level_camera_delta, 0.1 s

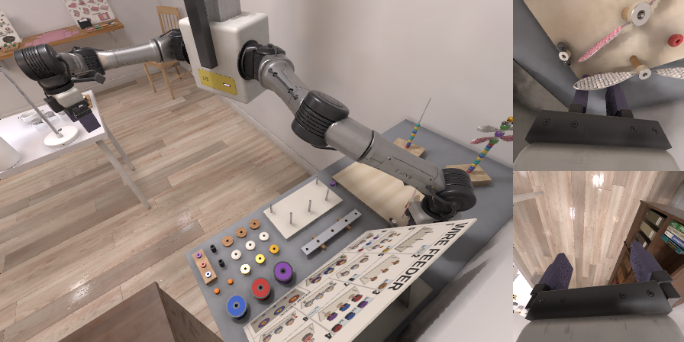R -557 363 601, 0 100 0, 79 0 -61, 94. L 385 618 326, 0 100 0, 100 0 1, 29. Base. Camera 1450, -7 72 69, 100 10 0

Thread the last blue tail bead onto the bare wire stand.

R500500500 L500509500500500500500 B500500500
